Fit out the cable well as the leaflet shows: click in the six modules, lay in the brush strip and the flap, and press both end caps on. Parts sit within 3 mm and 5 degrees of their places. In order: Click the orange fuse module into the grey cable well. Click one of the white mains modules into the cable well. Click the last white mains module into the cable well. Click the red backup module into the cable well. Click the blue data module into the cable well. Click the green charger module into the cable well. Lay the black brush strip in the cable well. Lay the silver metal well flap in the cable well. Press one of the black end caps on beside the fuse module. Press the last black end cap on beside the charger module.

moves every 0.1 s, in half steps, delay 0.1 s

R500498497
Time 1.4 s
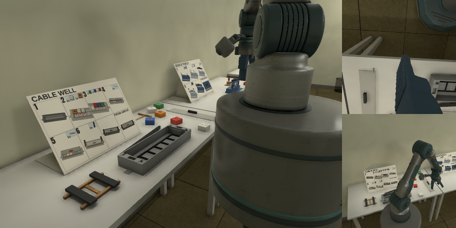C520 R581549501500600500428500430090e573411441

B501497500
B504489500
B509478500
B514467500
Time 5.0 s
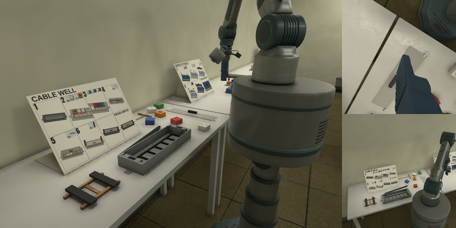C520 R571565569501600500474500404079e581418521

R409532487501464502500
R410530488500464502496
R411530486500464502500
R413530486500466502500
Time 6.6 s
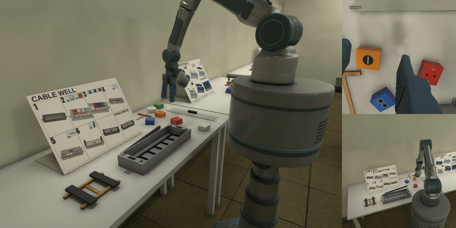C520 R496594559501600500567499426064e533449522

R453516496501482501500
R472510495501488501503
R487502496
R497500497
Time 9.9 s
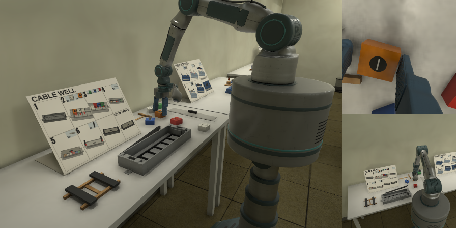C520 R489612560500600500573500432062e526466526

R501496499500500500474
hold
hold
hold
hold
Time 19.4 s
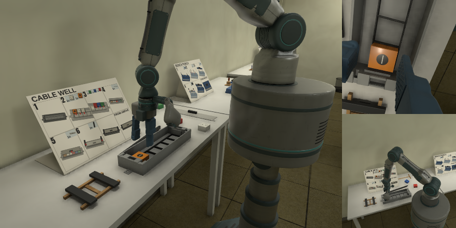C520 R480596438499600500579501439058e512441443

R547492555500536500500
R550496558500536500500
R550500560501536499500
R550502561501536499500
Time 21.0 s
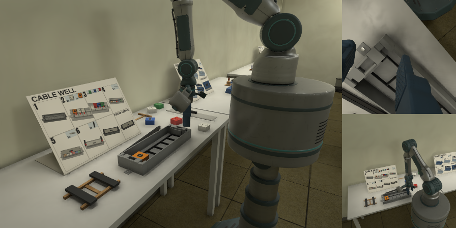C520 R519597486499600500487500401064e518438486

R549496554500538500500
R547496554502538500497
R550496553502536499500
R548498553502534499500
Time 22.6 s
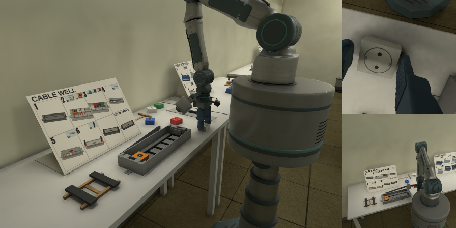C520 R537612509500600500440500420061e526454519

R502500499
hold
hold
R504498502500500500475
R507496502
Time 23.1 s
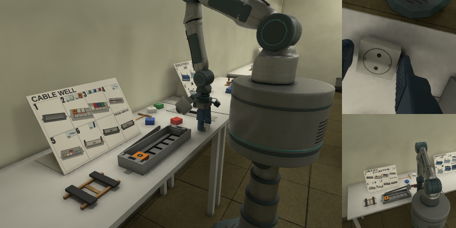C520 R538613509500600500440500420059e526454519

R507496502
hold
hold
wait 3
R503492500
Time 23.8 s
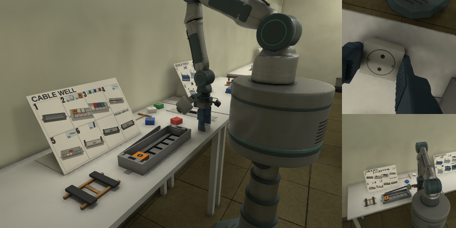C520 R538612509500600500440500420049e527454520

R503484500
R503468500
R503454500
R499442498500498500500
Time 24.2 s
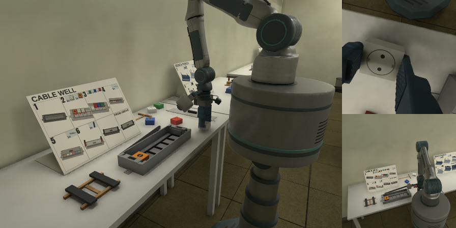C520 R538607510500600501440500420049e529448518

R496438495499496498500
R489448488499490498500
R484462477500484500500
R473478465500476500500
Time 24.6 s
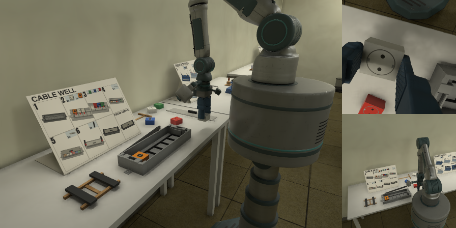C520 R537597508500600500446500416049e532437511

R466488455500472500500
R462496450498468501500
R462498447498466501500
R462496447498464501500
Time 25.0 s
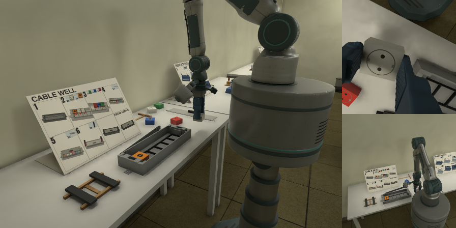C520 R529595498500600500466500406049e526436500

R461494446500464500500
R459494445500464500500
R458494448498464500500
R460496449498464502500
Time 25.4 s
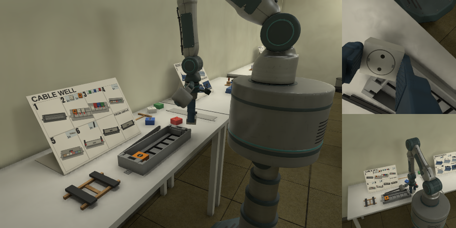C520 R520595487501600500491500400049e520435486

R461498451498464502500
R463500449500464500500
R462500451500466500500
R463498450500466500500
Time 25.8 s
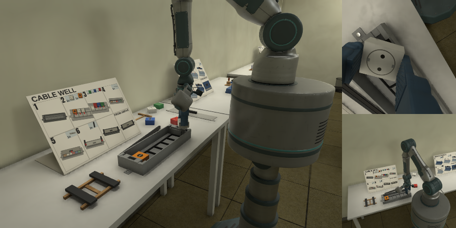C520 R512595476501600500516500401049e517436475

R461498451500464502500
R460498452500464502500
R460498453500464500500
R459498450500466500500
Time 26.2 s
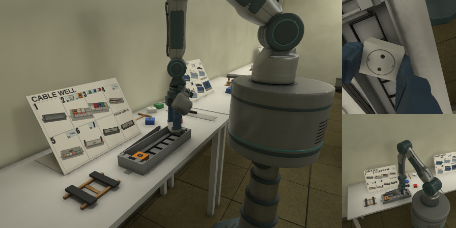C520 R503595466500600500541500409049e515436465

R457498450499466502500
R456498450499464502500
R460498450500464500500
R461498451500464500500
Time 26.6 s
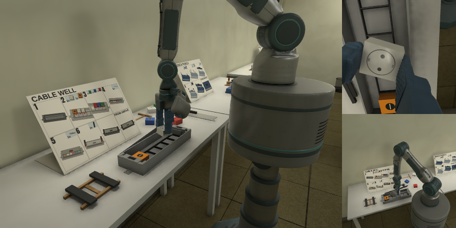C520 R494595456500600500562500422049e514437457

R462498449499466502500
R464498451499466501500
R467500454499468501500
R473512463500474500500
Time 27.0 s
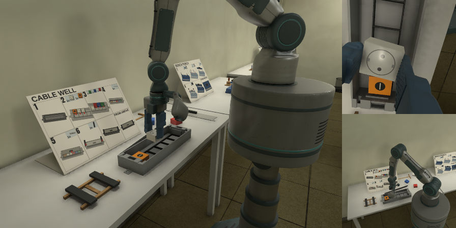C520 R486595446500600500579500439049e513439449

R482522473500482500500
R491530484500490500500
R494532492
R501530497
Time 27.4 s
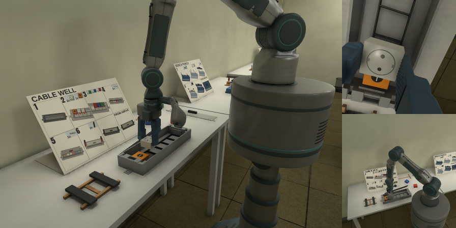C520 R483601442501600500585500447049e509445446

R502524499
R503514501
R502508499
R502502499
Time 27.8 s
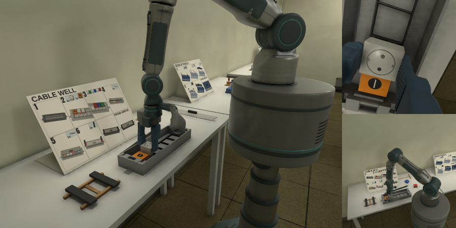C520 R483605442500600500584500446049e507449446

hold
hold
R503498501
R500500500498498501500
R497504499
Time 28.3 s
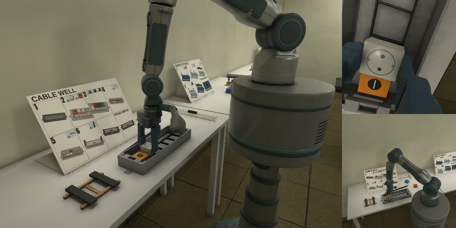C520 R482606442500600500585500447049e507450446

R497508499
R500510500
R501508502
R503506501
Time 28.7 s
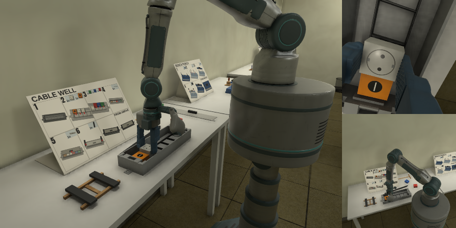C520 R482608442500600499585500447049e506452446

R502506499
R502508499
R503508501
R504508502
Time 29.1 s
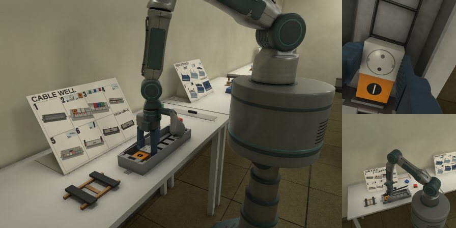C520 R482610442500600500585500447049e505453446

R504512502
R504514502
R503516501
R503516501
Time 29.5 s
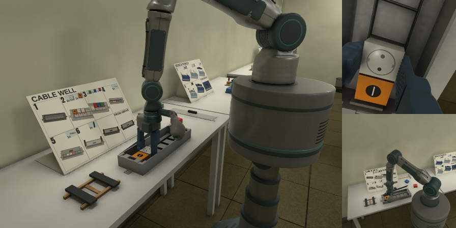C520 R482611442499600500585500447049e505454445

R503514501
hold
R503498501500500500500
hold
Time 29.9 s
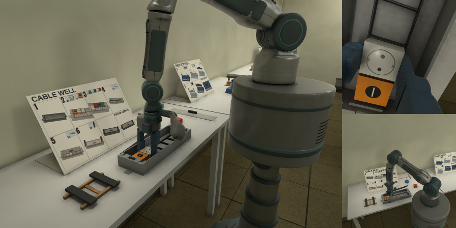C520 R482611442499600500585501447049e505454445

hold
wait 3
R504498502501500497514
R505498501501500497506
hold
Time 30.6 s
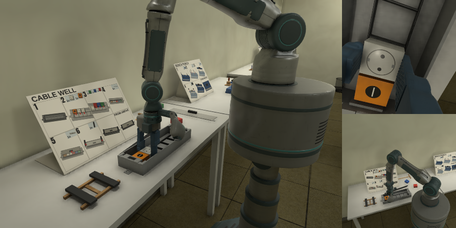C520 R482611442500600500585500447050e505454445

hold
hold
hold
hold
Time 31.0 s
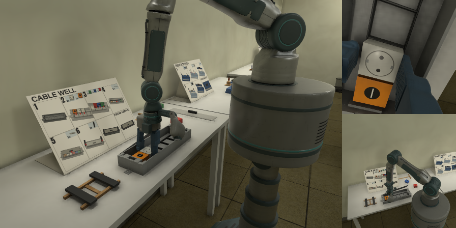C520 R482611442500600500585500447055e505454445

hold
R502492499
R503482501
R503468501
R503456501
R502446503
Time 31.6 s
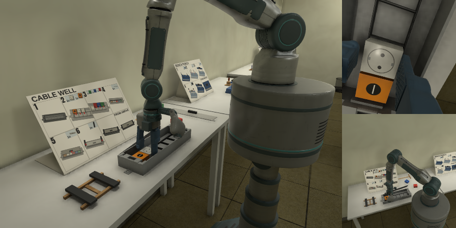C520 R482607442500600500585500447055e507449446

R503442512501498502500
R501450532501494502500
R499464552500490500500
R498484575499488498500
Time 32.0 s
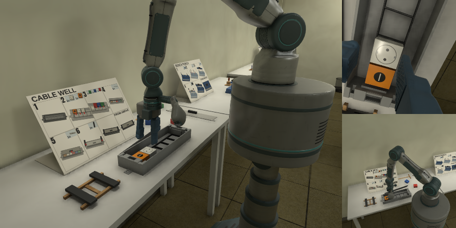C520 R482597446499600500586501450055e511441451

R498494591500484500500
R499500600500482500500
R502500602501482502504
R499500604503484501500
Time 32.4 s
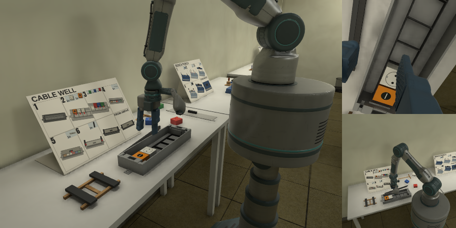C520 R481596465500600499592500460055e511441466

R497498601502482499500
R498498601502482499497
R502498603502482499500
R503500604503482501500
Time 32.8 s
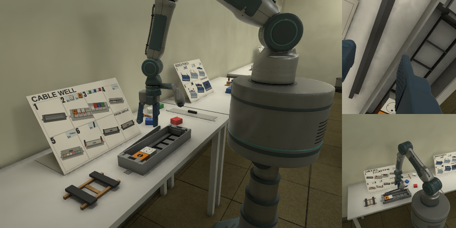C520 R480596486500600499596500472059e513442480

R499500604502482501500
R496500604502484500500
R492496604502484500500
R493496601502482500500
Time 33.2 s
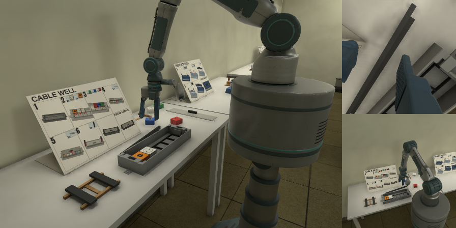C520 R480597507500600499599500484056e516445494

R494496598502482502500
R497496601502482502505
R502498604502482500500
R504496606502482500500
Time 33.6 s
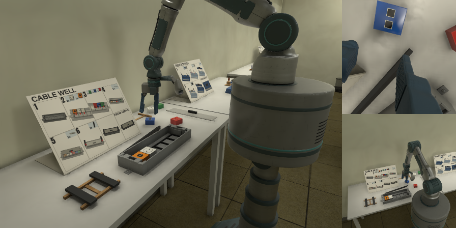C520 R478596528500600499600500498056e519449506

R501494604502482500500
R499494600502484502500
R498496596502484500500
R499498596502482500500
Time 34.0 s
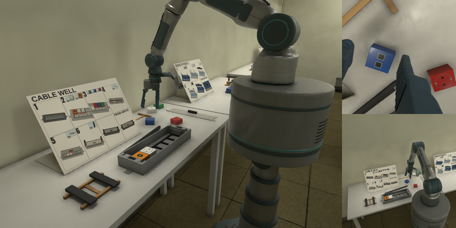C520 R478596549500600499599500510061e523455516

R500500599502482500500
R501502601502482502503
R497502601502484502500
R496506591502486500500
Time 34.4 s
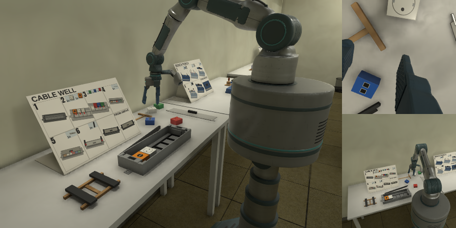C520 R478597569500600499597501523061e526464526

R494512577502488501500
R497520553502490501495
R498524533502494501500
R499526515502496501500
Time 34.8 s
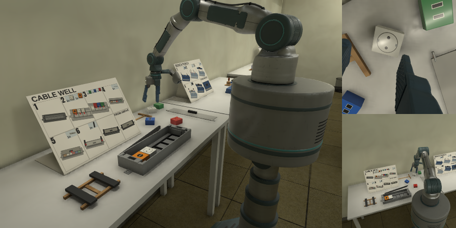C520 R477600584500600499595500531060e527475531

R501524504
R502518501
R501510498
R501502498
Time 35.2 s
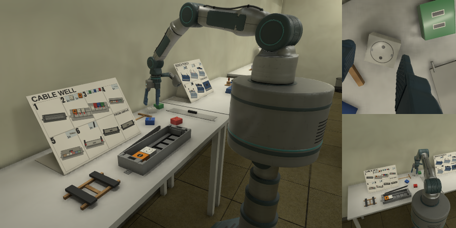C520 R477605585500600500595500532059e527479532

R501498498
hold
hold
R499508497
R497518497
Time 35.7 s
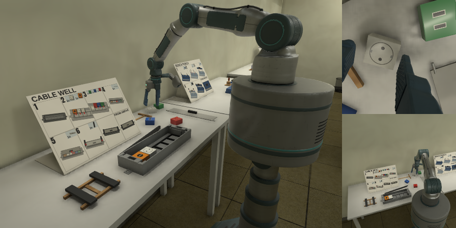C520 R476605585500600500595500532059e527480532

R499526497
R500528500
R501524498
R501518496
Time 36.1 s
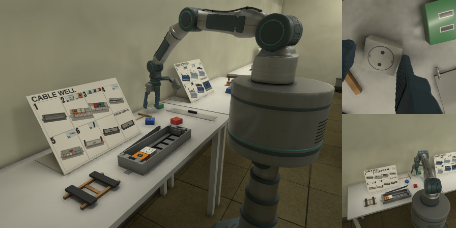C520 R476611585500600500595500532059e526485532

hold
hold
hold
R503498499500500500477
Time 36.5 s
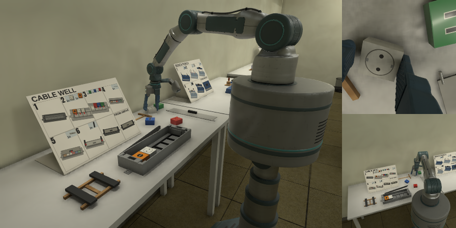C520 R476613585500600500595500532059e526486532

hold
hold
hold
hold
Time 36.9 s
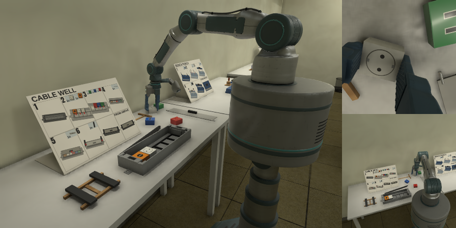C520 R476613585500600500595500532049e526486532

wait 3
R501490498
R501482498
R501468498
R501456496
R504442495
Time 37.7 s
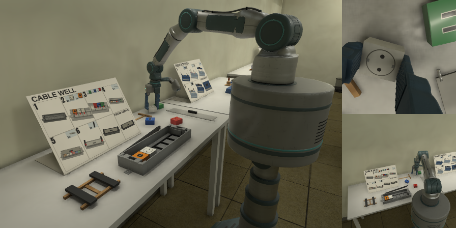C520 R476609585500600500595500532049e526481532

R503436491500502500500
R504440476500506500500
R502452456498508499500
R503468432499512497500
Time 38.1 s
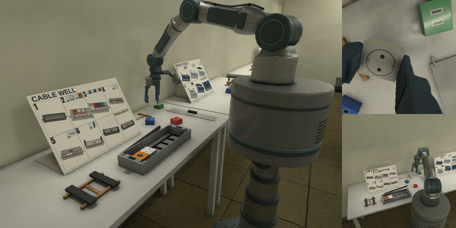C520 R476598582499600500595501530049e527469529

R506480414501516498500
R509490401500518500500
R511494394498518500500
R512498394498520500500
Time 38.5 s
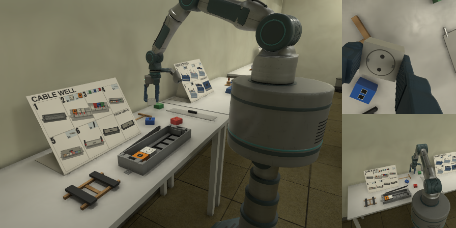C520 R477594564499600501598500519049e525457520

R510498396498520500500
R512498397498518500500
R514498397498518500500
R515500397498520500500
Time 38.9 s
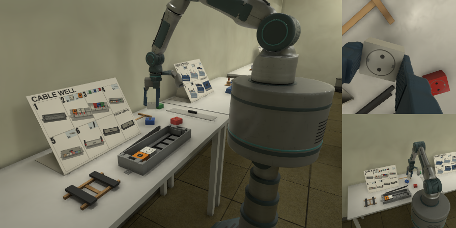C520 R479595543500600501600500505049e522450510

R514502398498520500500
R512502398498520500500
R512502397498518500500
R514500397498518500500
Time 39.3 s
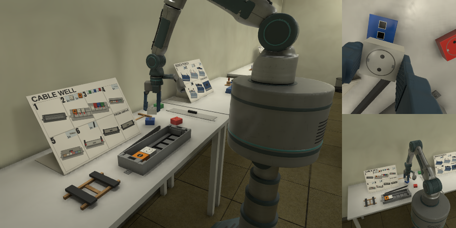C520 R481596522500600500600500490049e519445500

R515498398498520498500
R514494399498520498500
R510492402500520500500
R509494404500518500500
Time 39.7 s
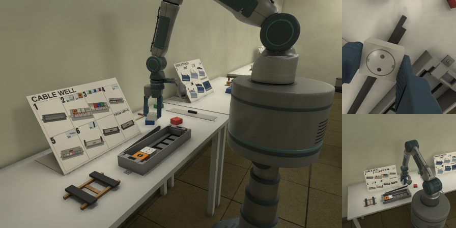C520 R484595501500600500597500476049e516441487

R510498402498518501500
R512498400498520501500
R515496398498520501500
R516498396498520501500
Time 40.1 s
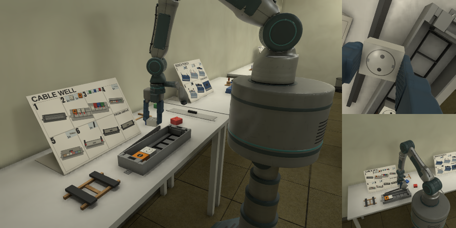C520 R485595481500600501593500463049e513439473

R518500397498518501500
R515504403498518501500
R513508413497516499500
R509516432497514499500
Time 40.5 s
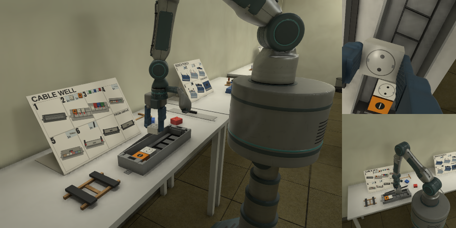C520 R488596461500600501587501451049e512440459

R504522451498510501500
R502530473
R502534489
R502532499
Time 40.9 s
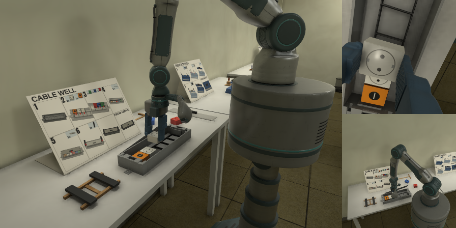C520 R489602452500600500584500446049e509445453

R501526502
R500516500
R500508500
hold
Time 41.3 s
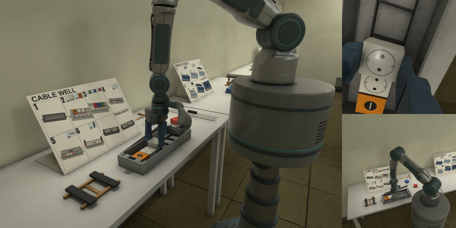C520 R488607452500600500584500446049e507449453

hold
hold
R502498499
R500500500
R500504500
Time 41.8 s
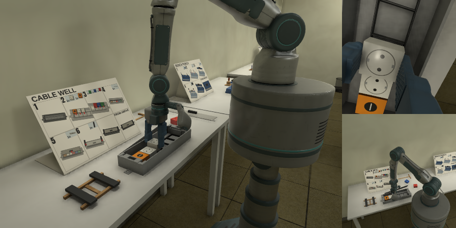C520 R488607452500600500584500446049e506449453

R502506499
R503506498
R502504499
R503504501
